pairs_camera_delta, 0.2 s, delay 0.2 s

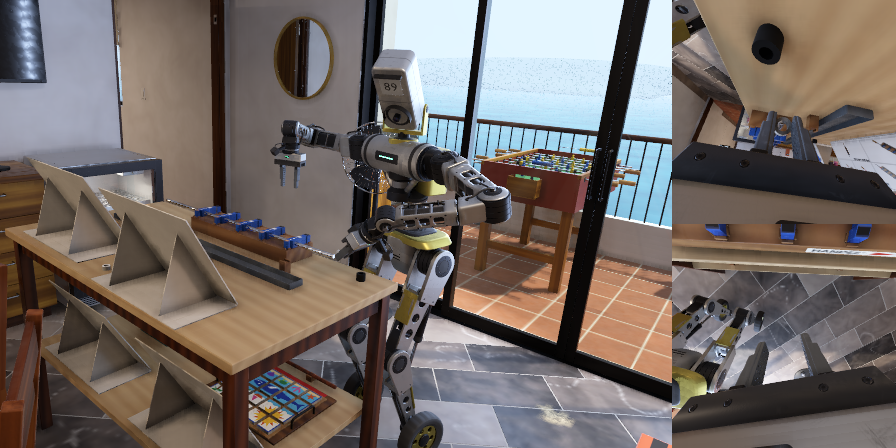R -177 -153 1960, -5 96 29, -91 -17 38, 46. L 19 95 1559, -58 52 63, -64 18 -74, 21. Base. Camera 610, 5 -96 -29

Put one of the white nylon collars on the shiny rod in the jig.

R: position x=+0 y=+0 z=+0 | L: position x=-13 y=+9 z=+14 rotation rx=-0.1 ry=-0.1 rz=+0.0 grip=-21
